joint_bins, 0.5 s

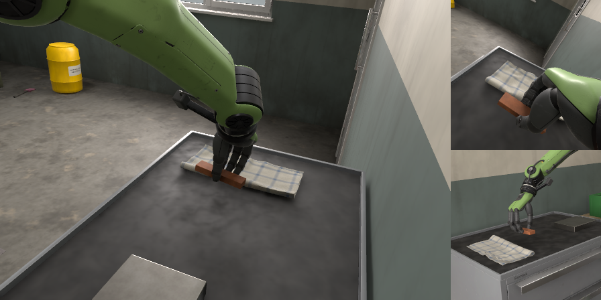R joints -48 112 68 32 119, 499 -559 59, 1 18 -98, 100 0 1, 20, tips 16 28 124, 20 64 125, 4 63 125, -13 62 121. Torso joints 753. Camera -32 -738 391, 85 28 -46, 35 -93 8

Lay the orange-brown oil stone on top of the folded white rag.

117 161 109 125 178 15 128 128 128 128 128 128 128 128 128 128 128 128 128
